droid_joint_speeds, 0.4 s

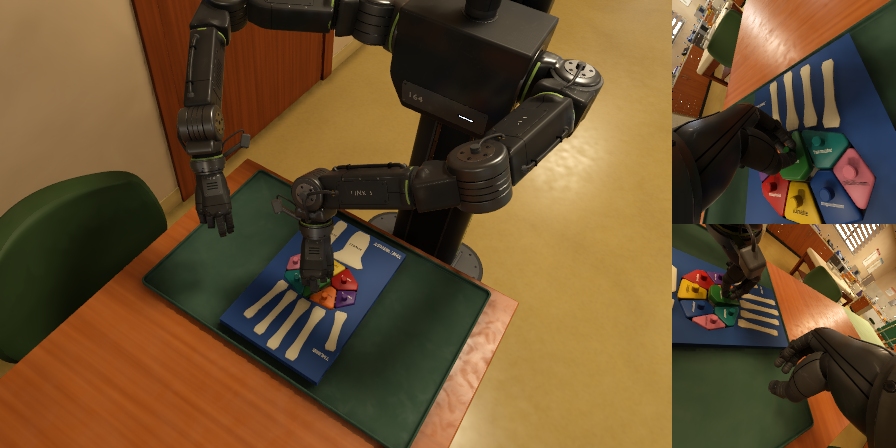R joints 102 60 -117 97 106 -36 -20, 550 -250 121, 0 0 -100, 68 74 0, 17, tips 13 24 105, 20 54 105, 6 54 105, -8 34 55, -18 32 50. L joints 92 -5 -116 76 73 -81 112, 519 -55 54, -18 4 -98, -87 -48 14, 4, tips 12 -31 104, 20 -45 105, 5 -48 105, -8 -36 47, -18 -35 42. Torso joints 664. Base. Camera 1009 244 948, -55 -29 -78, -54 84 6

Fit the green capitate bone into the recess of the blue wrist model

[0.03, -0.01, -0.06, -0.01, 0.03, 0.03, -0.02, 0.79, 0.000, 0.000, 0.000, 0.000, 0.000, 0.000, 0.000, 0.000, 0.000, 0.000, 0.000, 0.000, 0.000, 0.000, 0.000, 0.00, -0.01, -0.14, 0.29, -0.36, -0.01, 0.51, 1.00, 0.000, 0.000, 0.000, 0.000, 0.000, 0.000, 0.000, 0.000, 0.000, 0.000, 0.000, 0.000, 0.000, 0.000, 0.000, 0.005, 0.000, 0.000, 0.000]
